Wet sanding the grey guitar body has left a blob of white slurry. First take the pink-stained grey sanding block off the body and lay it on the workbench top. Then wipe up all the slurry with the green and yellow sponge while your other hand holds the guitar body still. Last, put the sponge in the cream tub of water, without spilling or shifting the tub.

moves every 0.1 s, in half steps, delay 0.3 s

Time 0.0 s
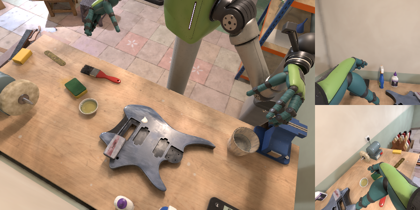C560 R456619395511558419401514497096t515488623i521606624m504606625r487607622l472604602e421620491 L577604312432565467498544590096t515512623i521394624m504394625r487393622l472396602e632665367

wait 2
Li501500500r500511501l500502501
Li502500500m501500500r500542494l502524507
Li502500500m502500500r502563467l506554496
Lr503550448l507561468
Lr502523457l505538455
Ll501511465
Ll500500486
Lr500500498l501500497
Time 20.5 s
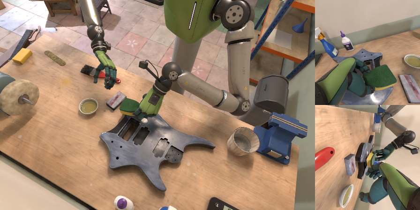C560 R450673371468560427591497458056t515512624i521582626m504583625r488583622l473585609e421603486 L493671339461592512529500596032t514483625i524435626m506436627r490459565l478461559e598662346

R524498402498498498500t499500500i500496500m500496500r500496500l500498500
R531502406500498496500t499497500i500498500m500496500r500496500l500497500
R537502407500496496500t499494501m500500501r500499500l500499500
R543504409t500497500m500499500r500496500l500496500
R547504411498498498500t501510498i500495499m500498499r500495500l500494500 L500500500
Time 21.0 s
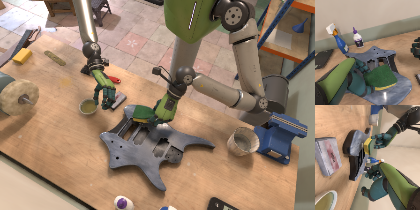C560 R454672340472561426591493460035t515525623i521573625m504576625r488576622l472579609e429609457 L505671333462592509522500598032t514483625i524435626m506436627r490459565l478461559e610658345

R547508413498498496500t500501501i500498501m500497500r500498500l500497500
R547510411t500502501i500496500m500496500r500497500l500497500
R542524425498498498500t500499501m500496500l500498500
R532544444t500504499i500496499m500499499e566568455
R519554467t501513497i500493499m500497499e550566474
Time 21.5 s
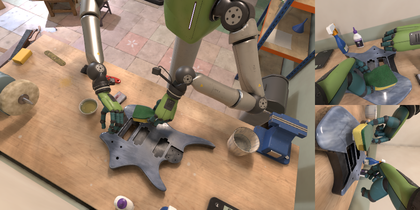C560 R465673317476561425592491462031t515526623i521571625m504573625r488571622l472573609e441616439 L505671333462592509522500598032t514483625i524435626m506436627r490459565l478461559e610658345

R507546486t500500501i500500501m500498500e531546488
R502528498t500505499i500498500e514524497
Rt499494502i500503501e504510500
R500502500m500500501
Rt500495501
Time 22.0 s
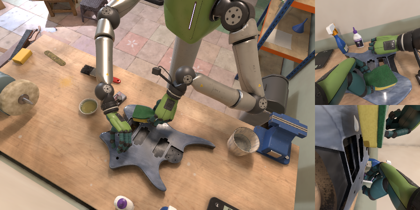C560 R473683304477561424593489464021t516532623i521565625m504569624r488569622l472571609e456630428 L505671333462592509522500598032t514483625i524435626m506436627r490459565l478461559e610658345

hold
hold
R500504500
hold
hold
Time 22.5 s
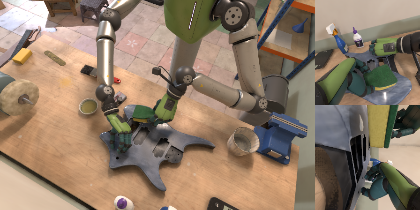C560 R473685304477561424593490464028t515526625i521568626m504569626r488569622l472571609e457631428 L505671333462592509522500598032t514483625i524435626m506436627r490459565l478461559e610658345

L500502498
R500504500 L498516496
L496530494
R500506500t502499500 L496532496
L498528496498498500500
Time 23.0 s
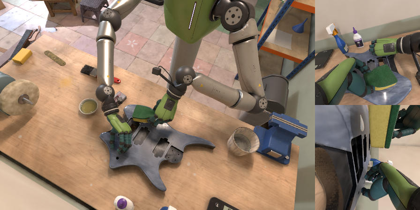C560 R473685304477561424593490464028t514526624i521568626m504569626r488569622l472571609e457632428 L505672333462592509522500598032t514483625i524435626m506436627r490459565l478461559e610658345

L498520498
Rt503499500i501501499 L500516498
R500508500502500500500 L500514500
L500510500
Rt504499501i501500500 L500508500
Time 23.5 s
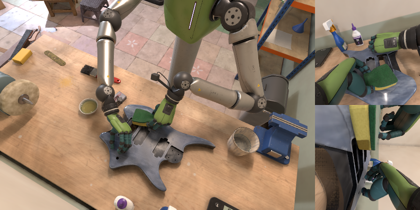C560 R473685304477561424593489464028t514525624i520568626m504569626r488569622l472571609e457632428 L505679332462592508521501598032t514483625i524435626m506436627r490459565l478461559e611660348

Rt503500500i501502500 Li500504499
Rt502506499i500499500m500498499
Rt502512498i500495500m500496499 L502504500
Rt503513497i500494499 L502504498
Rt502509498 L500502494
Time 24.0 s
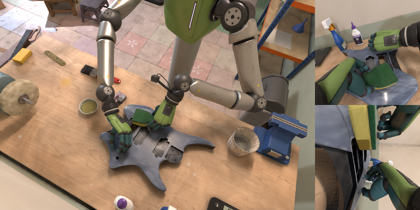C560 R473685304477561424592490463028t514526624i521569625m504569626r488569622l472571609e457632427 L505681332462592508521501598032t515483625i524435626m506436627r490459565l478461559e612661348

Rt500490502i501501501m500503501 L496502494
L492502495
Rt499488502i501502501 L490502503
Rt500492502m500501500 L489502509
R498508500t501494501i502502500 L497502514
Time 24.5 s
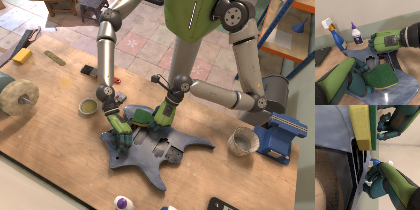C560 R473685304477561424593489464015t516536622i520567625m504565625r488569622l472571609e457632427 L505681331462592508521501598032t515483625i524435626m506437626r490459565l478461559e612660348

Rt502495501 L507502515
L518502505
L521502494
Rt503498501 L514502479
R500508500 L500502472
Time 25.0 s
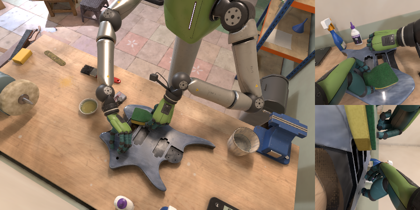C560 R473685304477561424593489464029t513524624i521568625m504568625r488569622l472571609e457632427 L504681333462592508521501598032t515483625i524435626m506437627r490459565l478461559e611662349

Rt504499500i501501501 L484502477m500503499
L471502490
L471502510
R500508500t504500500i501502501 L482502525e482510501
R500506500 L502502528
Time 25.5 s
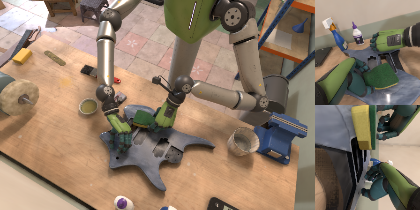C560 R473685304477561424592490463030t514524625i521568625m504568625r488569622l472571609e457632427 L505681329462592508521500598032t515484625i524435626m506438626r490459565l478461559e613660348

Rt504501500 L518502523
Rt504501500 L528502506
Ri500502500 L529502488
L516500473
L498502468
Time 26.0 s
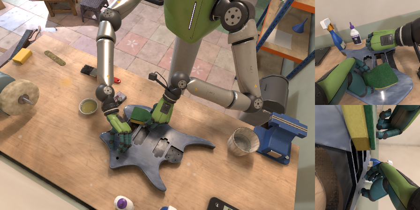C560 R473685304477561424593490464030t515524624i521568626m504568625r488569622l472571609e457631427 L503681334462592508521501598032t515483625i524435626m506437627r490459565l478461559e610662349

Rt504501501 L480502474
Ri500501500 L469502492
Rt505502500 L475502510
L490500521
L497486518
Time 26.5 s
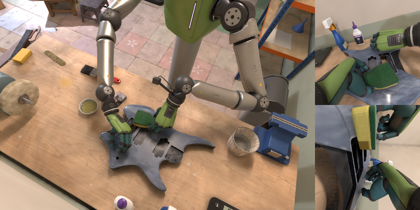C560 R473685304477561424593490463029t514524624i521569626m504568625r488569622l472571609e457631427 L505681329462592508521500598032t515484625i524435626m506438626r490459565l478461559e613660348

Ri500499500 L502468506
L520452496
Ri500499499 L545444489e542456481
Ri501498499 L565454485
Rt506502500 L575470484
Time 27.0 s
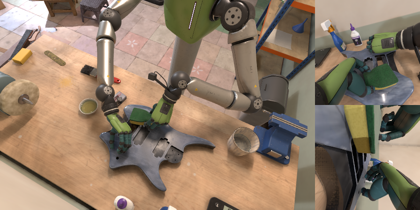C560 R473685304476561424593490463029t514525624i521570626m504568625r488569622l472571609e457631427 L502678332462592508521500598033t515484625i524435626m506437627r490459565l478461559e608661347

Ri500499500 L561480487
L541486491
L520494496
Rt506502500
hold
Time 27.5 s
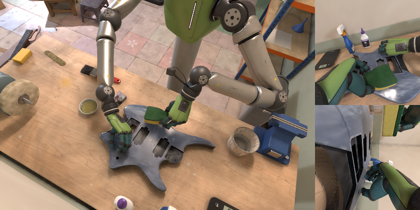C560 R473685304476561424593490463029t514525624i521568625m504568625r488569622l472571609e457631427 L519667329462592508521501598033t515484625i524435626m506437627r490459565l478461559e626647346

Ri500500501
Rt507502500 L502500498
R502496500 L514494495498500494500
R502484500i500501500 L529488492497500486500
R500462502 L551478488496500476500
